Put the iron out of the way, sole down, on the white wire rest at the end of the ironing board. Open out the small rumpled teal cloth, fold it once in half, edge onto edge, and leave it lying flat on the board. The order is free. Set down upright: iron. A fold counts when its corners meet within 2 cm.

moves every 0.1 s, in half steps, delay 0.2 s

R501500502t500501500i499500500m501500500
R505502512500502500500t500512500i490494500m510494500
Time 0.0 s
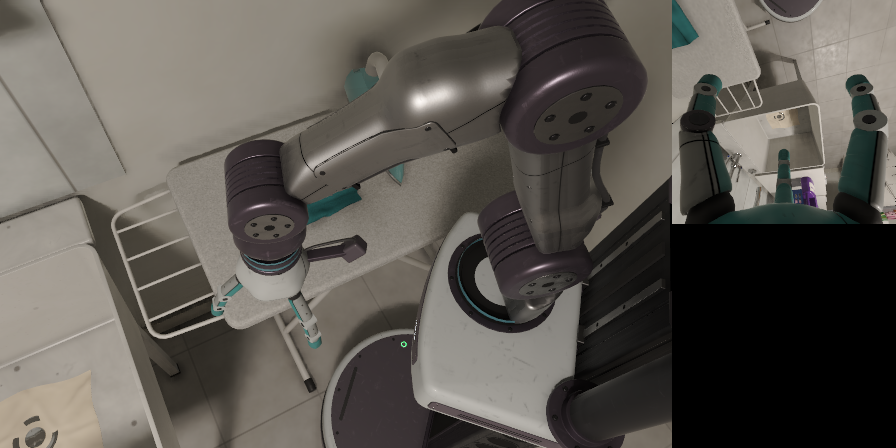C560 R488648307500600500469500405119t500431623i559534623m441534623e538562316

R509506526500506500500
R515510550500510500500t500511499i491495499m509495499
R521514573499514498500t500507499i491495499m509495499
R527518589499518498500t500506500i490494500m510494500
R530522597499522498500t500505500i496497500m504497500
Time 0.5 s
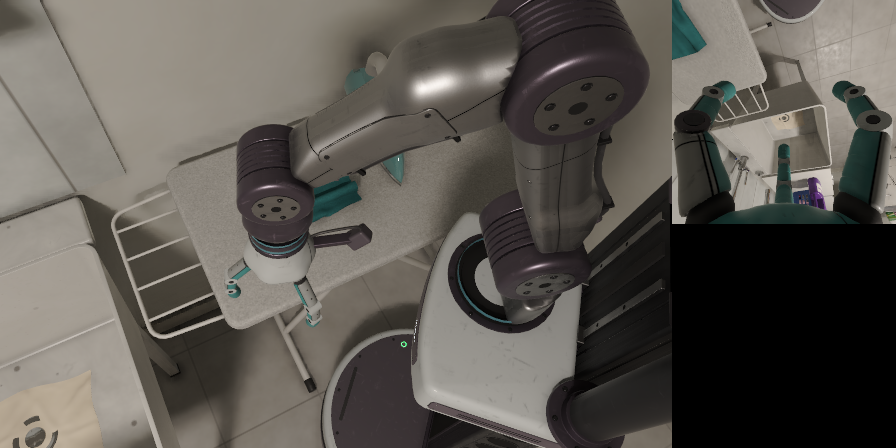C560 R490650314500600500465500406098t500444623i548528623m452528623e539562318

R531524598499522498500t500505500i496497500m504497500
R531522598499522498500t500502500i499499500m501499500
R531522598499522498500t500504501i487493499m513493499
R531522598499522498500t500502500i499499500m501499500
R533522600499522498500t500505500i494496500m506496500
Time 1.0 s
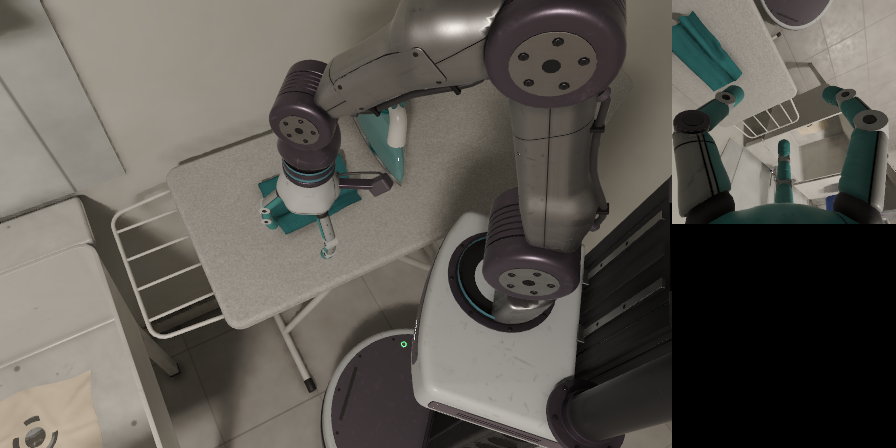C560 R497655340501600500447500415082t500451623i541523623m459523623e540561326

R533524600500522500500t500501499i505503500m495503500
R534524599500522500500
R533522597499522498500t500499500i504502500m496502500
R533522597500522500500
R534522599500522500500
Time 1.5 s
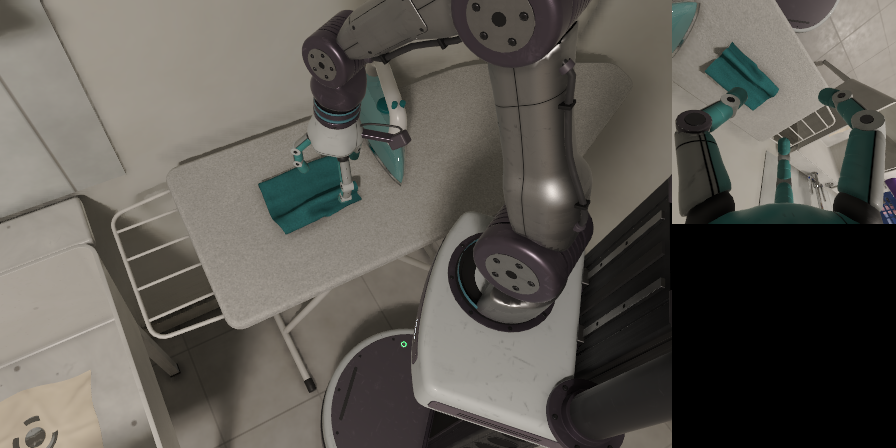C560 R506662366503600498432500427076t500454623i539522623m461522623e538564339

R536522597500522500500
R536524597500522500500
R536524597500522500500
R536524597500522500500
R537522596500522500500
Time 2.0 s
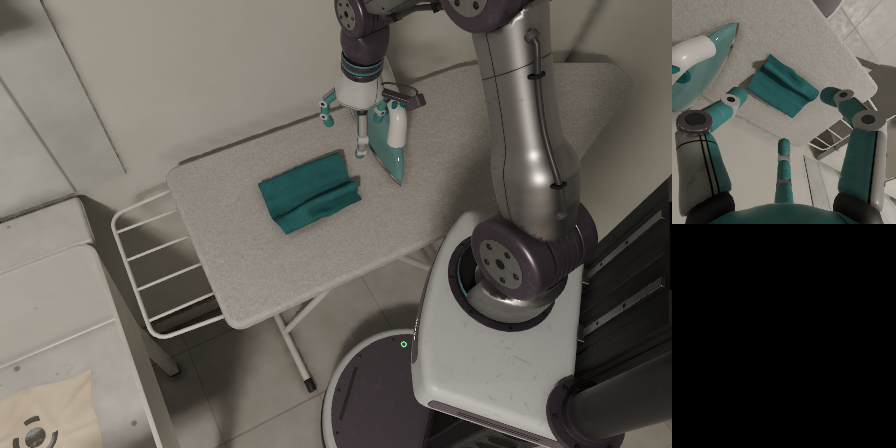C560 R516668391503600496419500442078t500454623i539523623m461523623e538571355

R539522598500522500500
R540524596500524500500
R540524596500524500500
R538524593500522500500
R537522589500520500500
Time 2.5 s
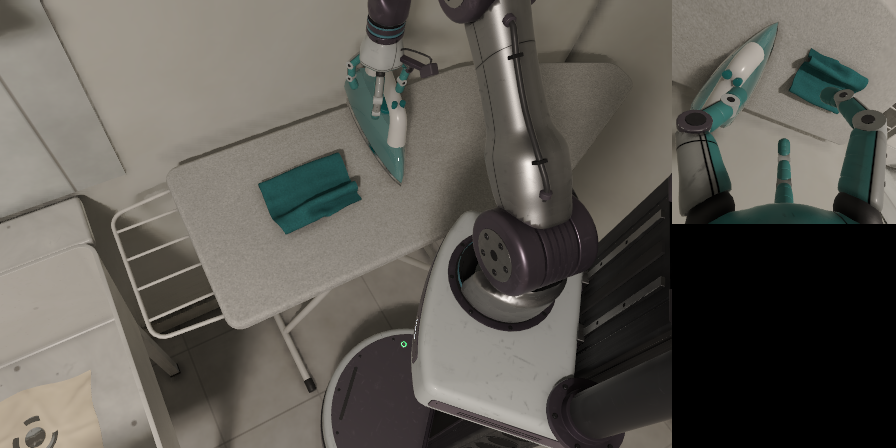C560 R526674416502600494409500460078t500454623i539523623m461523623e542584372

R531518573500518500500
R523514553503514500500
R513508531503508500500
R505502512
hold
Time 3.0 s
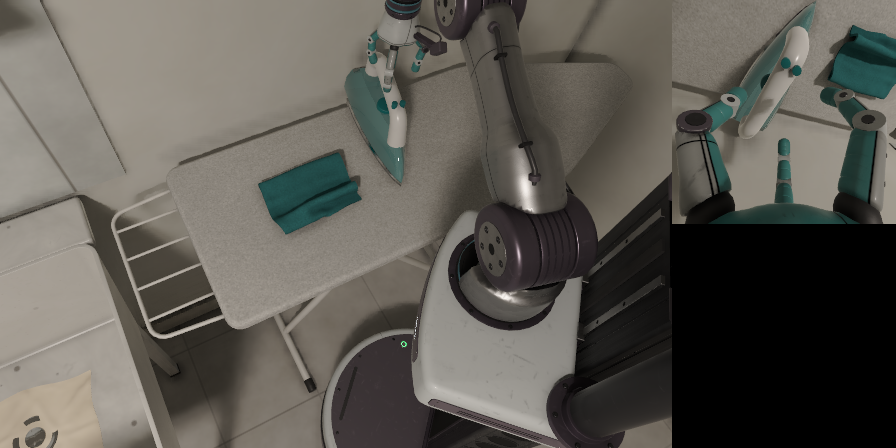C560 R534679435502600493403500474078t500454623i539523623m461523623e546602385

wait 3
R499498498
hold
hold
R499502498
R498516501
R498534504500502500500
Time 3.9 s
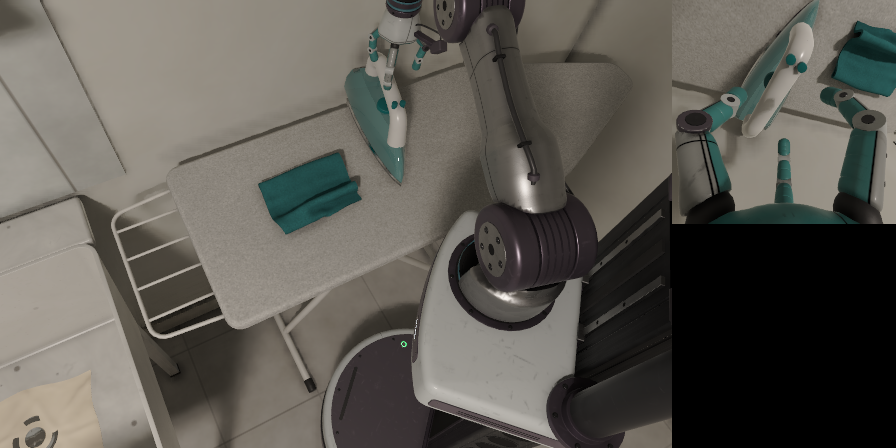C560 R534679436502600493403500475078t500454623i539523623m461523623e546603386

R498550507
R498558507500502500500
R498560504
R500558500
R500550497
